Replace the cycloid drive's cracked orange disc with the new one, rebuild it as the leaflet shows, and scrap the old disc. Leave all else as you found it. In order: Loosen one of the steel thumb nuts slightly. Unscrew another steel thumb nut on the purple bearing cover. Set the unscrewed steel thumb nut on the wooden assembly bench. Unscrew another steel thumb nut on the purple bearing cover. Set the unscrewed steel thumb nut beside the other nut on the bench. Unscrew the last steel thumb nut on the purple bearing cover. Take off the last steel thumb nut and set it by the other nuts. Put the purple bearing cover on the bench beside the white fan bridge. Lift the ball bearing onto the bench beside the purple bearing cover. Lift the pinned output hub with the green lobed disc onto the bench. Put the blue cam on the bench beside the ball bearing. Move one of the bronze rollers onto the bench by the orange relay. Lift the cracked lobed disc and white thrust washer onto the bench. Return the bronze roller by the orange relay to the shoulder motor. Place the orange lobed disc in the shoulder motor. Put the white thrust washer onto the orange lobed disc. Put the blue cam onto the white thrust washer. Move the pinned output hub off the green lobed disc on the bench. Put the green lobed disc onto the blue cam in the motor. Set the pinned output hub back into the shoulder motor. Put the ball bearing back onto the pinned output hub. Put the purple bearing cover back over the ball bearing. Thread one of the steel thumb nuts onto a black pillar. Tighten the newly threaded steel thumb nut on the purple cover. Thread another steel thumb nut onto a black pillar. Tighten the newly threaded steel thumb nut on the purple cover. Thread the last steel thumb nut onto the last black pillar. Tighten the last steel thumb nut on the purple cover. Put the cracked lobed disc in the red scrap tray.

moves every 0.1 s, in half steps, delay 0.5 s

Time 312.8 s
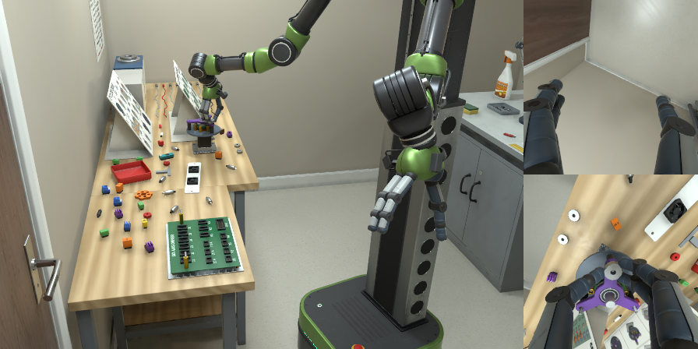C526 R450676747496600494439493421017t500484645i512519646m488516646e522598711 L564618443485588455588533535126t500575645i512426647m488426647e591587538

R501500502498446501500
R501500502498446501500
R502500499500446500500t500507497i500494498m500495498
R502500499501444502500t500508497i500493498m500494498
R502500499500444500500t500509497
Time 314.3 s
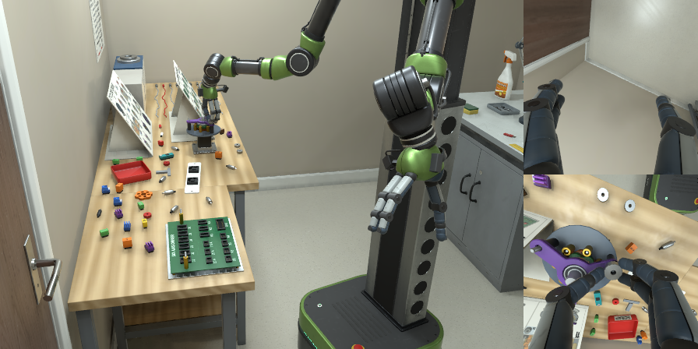C526 R449676746504600494559493420016t500484645i512519646m488516646e537606707 L564618443485588455588533535126t500575645i512426647m488426647e591587538

hold
hold
hold
Rt500505498i500496499m500497499
Rt500501500i500500501m500499500
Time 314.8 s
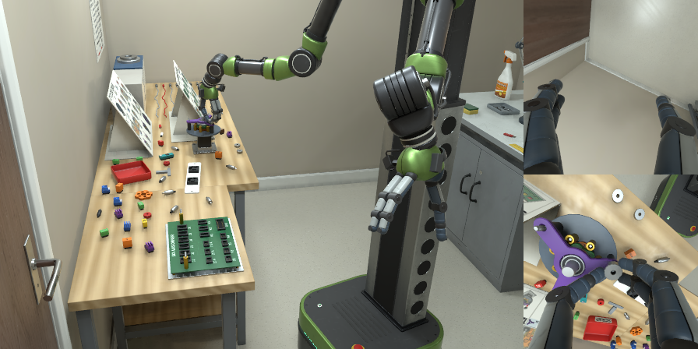C526 R449676746505600496576493435016t500484645i512519646m488516646e539606707 L564618443485588455588533535126t500575645i512426647m488426647e591587538

Rt500498500i500502500m500502500
Rt500497500i500503500m500503500
Rt500497500i500504500m500504500
Rt500493500i500505500m500506500
Rt500493500i500503500m500506500
Rt500492501
hold
Rt500496501
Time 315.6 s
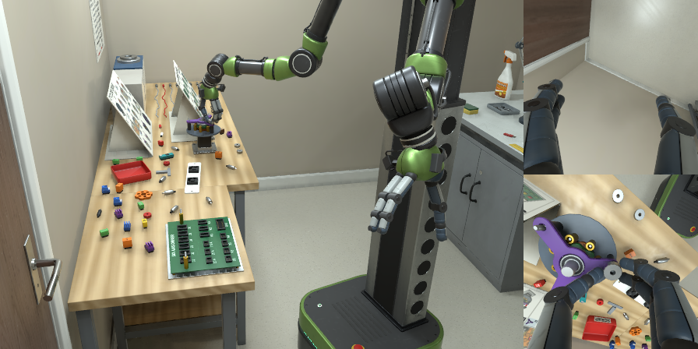C526 R449676746505600496576494436022t500481645i512521647m488518646e540606707 L564618443485588455588533535126t500575645i512426647m488426647e591587538

Rt500497500
Rt500498500
Rt500499500
hold
Rt500500501
Rt500501500
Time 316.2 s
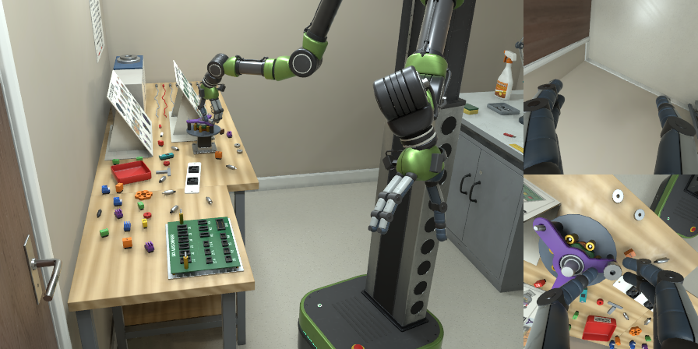C526 R449676746505600496576494436036t500472646i512525647m488525646e540606707 L564618443485588455588533535126t500575645i512426647m488426647e591587538

R501500502499504498500
R501500502499512498500
R503498501498524501500t500501500
R504498502498538501500
R502498503500554500500
R501498504500568500500
R502498503500580500500
R504500502500588500500
R502498503500592500500
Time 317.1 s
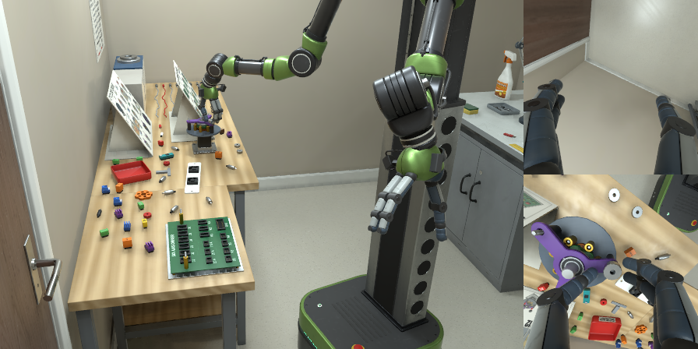C526 R449676746504600495570493429035t500473645i512525647m488525646e539606707 L564618443485588455588533535126t500575645i512426647m488426647e591587538

R504500502500594500500
R504498502502596499500
R506500501501596497500
R504498502499594498500
R504498502499594498500
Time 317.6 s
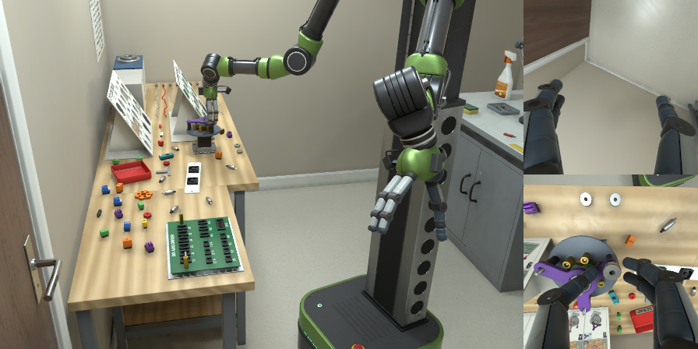C526 R449676746501600493520493402034t500474645i512525647m488525646e535605707 L564618443485588455588533535126t500575645i512426647m488426647e591587538

R504498502500594500500
R504498499500594500500
R504500499500594500500
R503498498499594498500
R502498499499594498500
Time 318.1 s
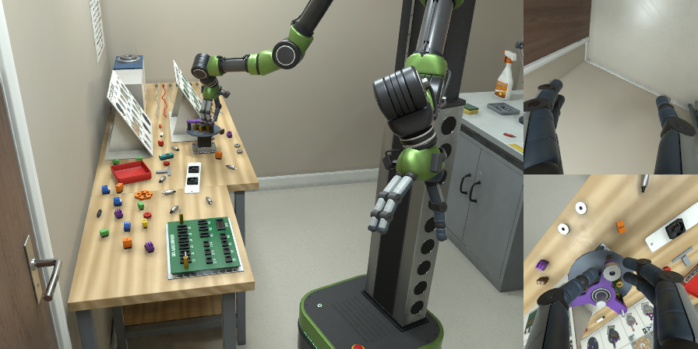C526 R450676746496600494449493414034t500474645i512525647m488525646e525600710 L564618443485588455588533535126t500575645i512426647m488426647e591587538

R502498499499594498500
R503498498500594500500
R504498499498594501500
R504498499498594501500
R503498498498594501500
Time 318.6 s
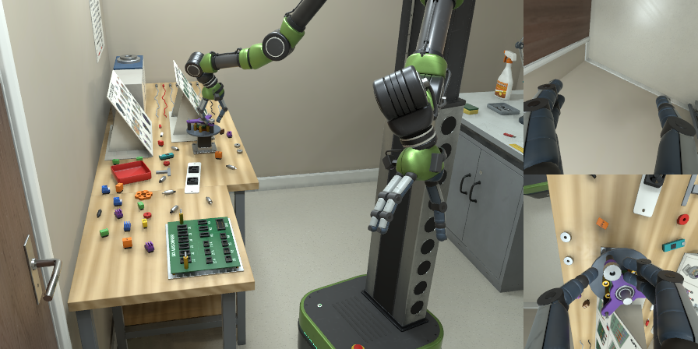C526 R450676746493600499405493471034t500474645i512525647m488525646e516594714 L564618443485588455588533535126t500575645i512426647m488426647e591587538

R502498499500596500500
R501498497500596500500
R499498498500594500500
R501500497498594501500
R502500499498594501500
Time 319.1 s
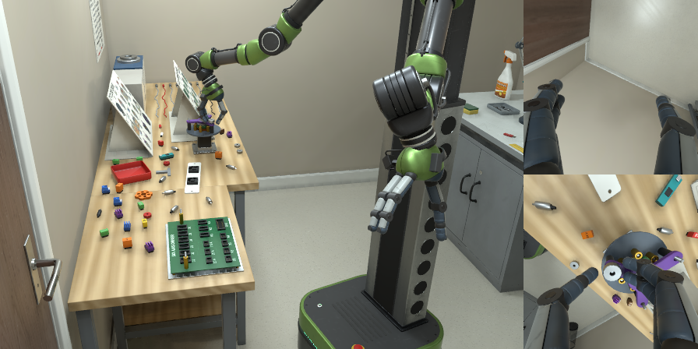C526 R450676746494600503410493543034t500474645i512525647m488525646e513590719 L564618443485588455588533535126t500575645i512426647m488426647e591587538

R501498502498594501500
R500498500498594501500
R500500500500594500500
R500500500500594500500
R500498500501594502500
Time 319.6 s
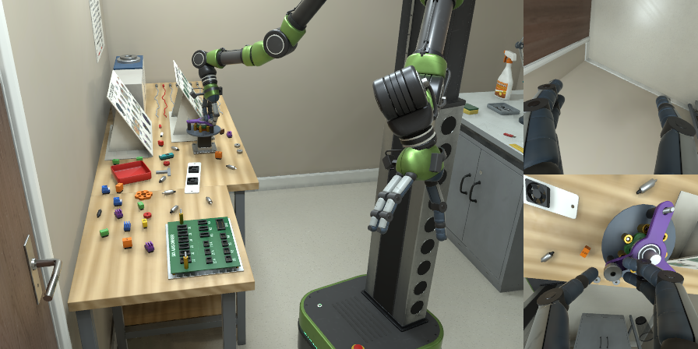C526 R450676745498600507462493592034t500474645i512525647m488525646e518593721 L564618443485588455588533535126t500575645i512426647m488426647e591587538

R501498502499594503500
R501500502499596503500
R501500502500596500500
R501500502500594500500
R499498503501592502500
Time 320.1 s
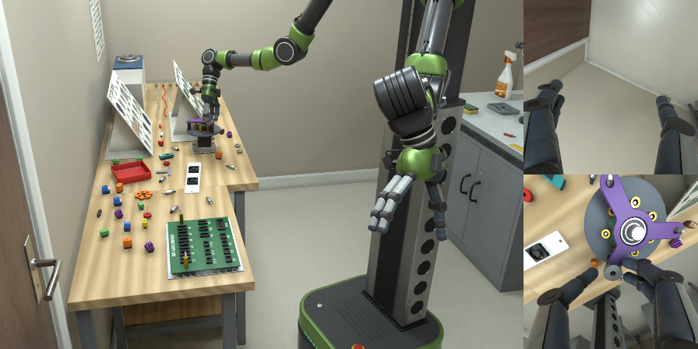C526 R449676745503600507534493594034t500474645i512525647m488525646e527599719 L564618443485588455588533535126t500575645i512426647m488426647e591587538

R499498503501588502500
R499498503501580502500
R498498501501568502500
R501500502500554500500
R501500502500538500500
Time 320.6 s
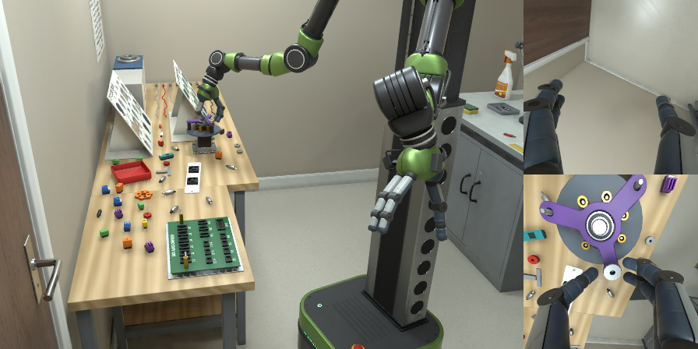C526 R449676745507600503588492546034t500474645i512525647m488525646e536604713 L564618443485588455588533535126t500575645i512426647m488426647e591587538

R501500502500524500500
hold
hold
hold
Rt500504500i500496500m500497500
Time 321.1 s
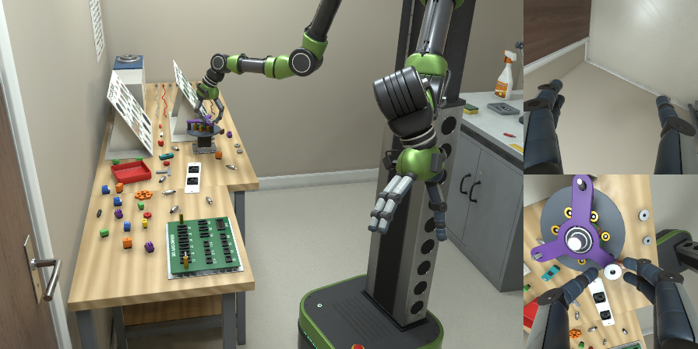C526 R449676746507600499600493493034t500474645i512525647m488525646e540606709 L564618443485588455588533535126t500575645i512426647m488426647e591587538

Rt500505500i500495500m500496500
Rt500505500i500495500
Rt500505500i500495500m500496500
R501498502t500505500i500495500m500496501
Rt500505500i500499500m500496501
Rt500505500m500495500
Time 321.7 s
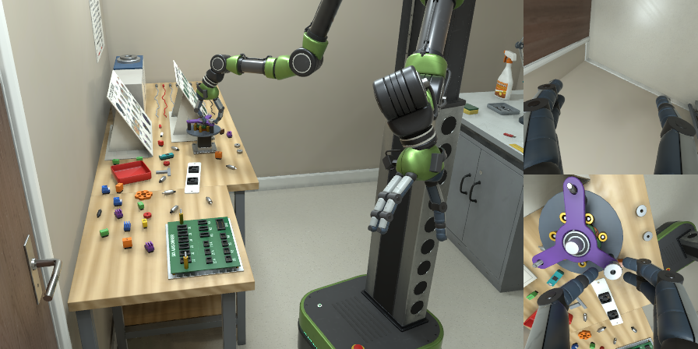C526 R449676746507600499599493486033t500474645i512524647m488525646e540606709 L564618443485588455588533535126t500575645i512426647m488426647e591587538

Rt500499500m500494500
Rt500502499i500497499m500498499
Rt500506498i500493498m500496498
Rt500510496i500491497m500494497
Rt500510496i500491497m500493497
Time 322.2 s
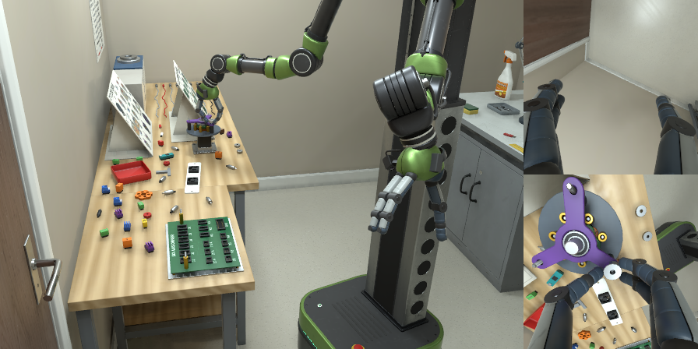C526 R449676746507600499599493486020t500482646i512519647m488519647e540606709 L564618443485588455588533535126t500575645i512426647m488426647e591587538

Rm500494498
hold
Rm500494498
R501498502501494502500
R503498501500486500500
R503498501500474500500
R503498501500462500500
R503498501500452500500
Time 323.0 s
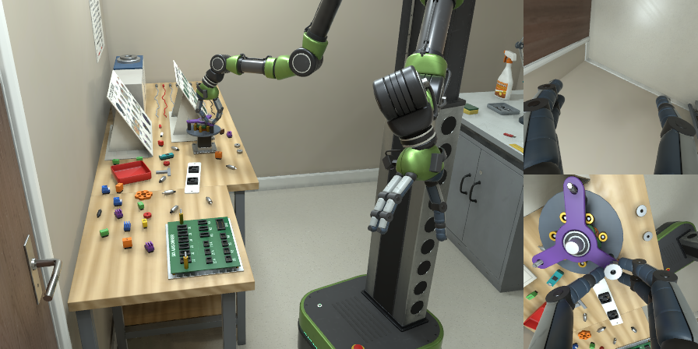C526 R449676746507600499599493486017t500484645i512519647m488516646e540606709 L564618443485588455588533535126t500575645i512426647m488426647e591587538

R503496501500448500500
R503496501498446501500
R503498501498446501500t500510497i500490497m500493498
R503498501498444501500
R503498501500444500500
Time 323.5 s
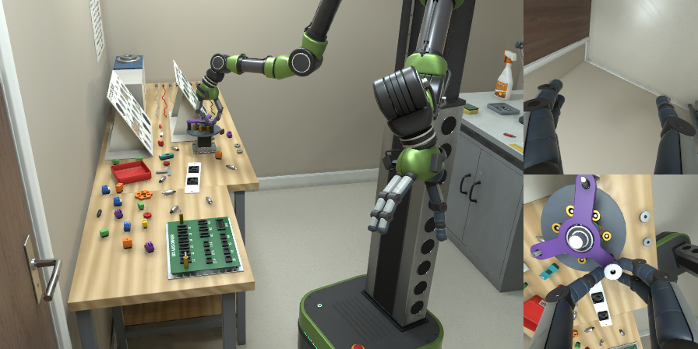C526 R449676745507600500600493504016t500484645i512519647m488516646e540606709 L564618443485588455588533535126t500575645i512426647m488426647e591587538

R503498501500446500500t500510496
R503498501500446500500
R503498501500446500500
R503498501499444498500
R503498501499444498500
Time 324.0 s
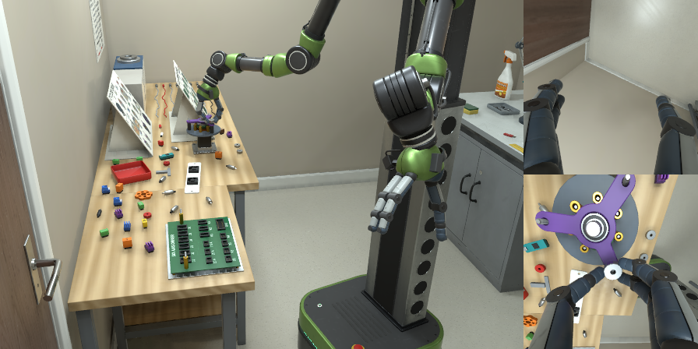C526 R449676745506600503589493544016t500484645i512519647m488516646e538605712 L564618443485588455588533535126t500575645i512426647m488426647e591587538

R501498502499446498500
R503498501500446500500
R504498502500446500500
R502498503500444500500
R502498503500446500500
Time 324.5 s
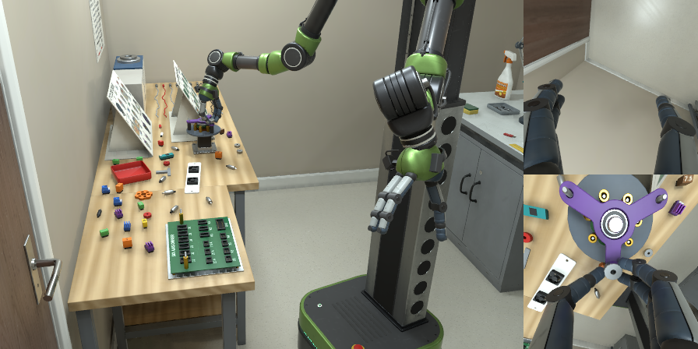C526 R449676745504600506566493575016t500484645i512519647m488516646e533603715 L564618443485588455588533535126t500575645i512426647m488426647e591587538

R501498502500446500500
R503498501500446500500
R501498502499444498500
R503498501499444498500
R501498502500444500500
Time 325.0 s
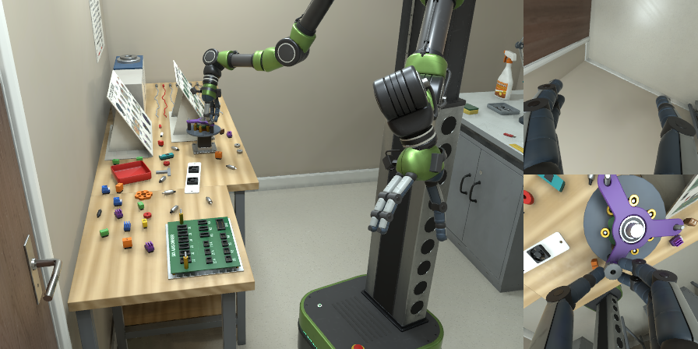C526 R450676745502600507525493597016t500484645i512519647m488516646e528600718 L564618443485588455588533535126t500575645i512426647m488426647e591587538

R501498502500446500500
R501498502502446499500
R501498502502446499500
R501498502502444499500
R501498502500444500500
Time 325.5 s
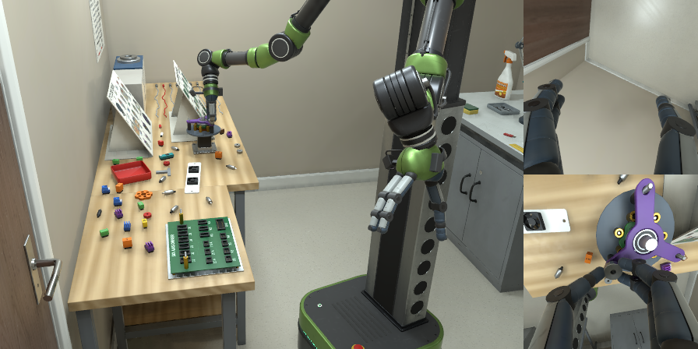C526 R450676745499600506483493598016t500484645i512519647m488516646e522596720 L564617443485588455588533535126t500575645i512426647m488426647e591587538

R501498502500444500500
R501498502500446500500
R503498501502446499500
R503498501502444499500
R503498501500444500500
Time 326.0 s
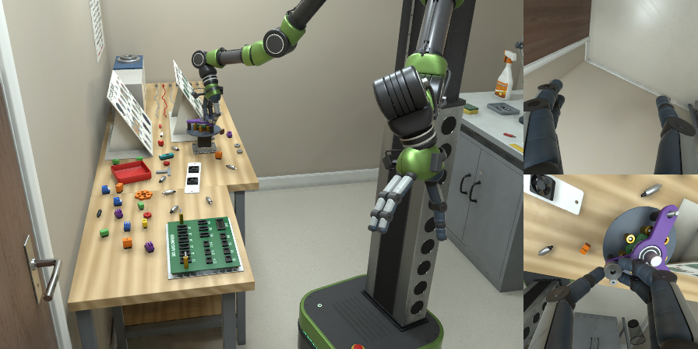C526 R450676745496600506444493582016t500484645i512519647m488516646e517593721 L564618443485588455588533535126t500575645i512426647m488426647e591587538

R503498501500444500500
R503498501501444502500
R502498499503444501500
R502498499503444501500
R500498500502446499500
